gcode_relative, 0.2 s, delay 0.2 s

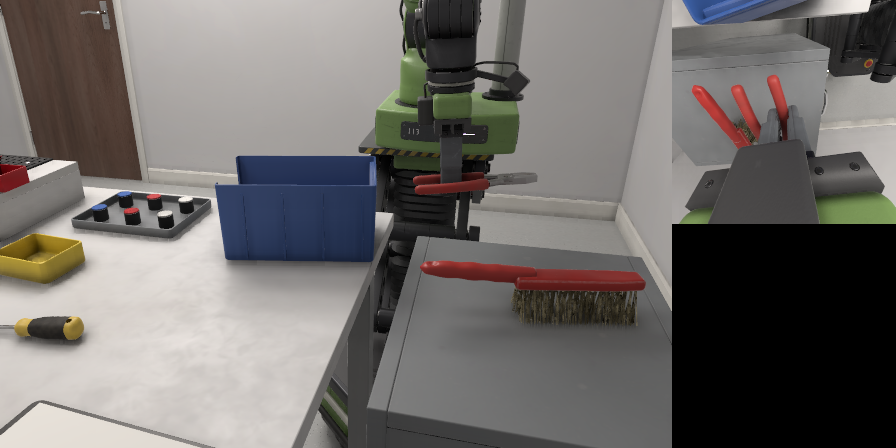R 428 73 129, -2 7 -100, -99 -12 1, 13. Camera 1198 106 380, -88 -24 -40, -26 97 -1

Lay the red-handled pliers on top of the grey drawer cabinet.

G91 G1 X-3.0 Y23.4 Z-37.8 A-1.7 B-0.1 C-0.1 S0.5
